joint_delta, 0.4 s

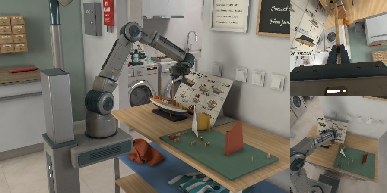R joints -18 29 -31 98 75 73 63, 624 128 270, 23 77 -59, -95 30 2, 9. Torso joints 553. Camera -511 -1269 671, 53 80 -28, 84 -55 0

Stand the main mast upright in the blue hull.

R503505501494502500496491
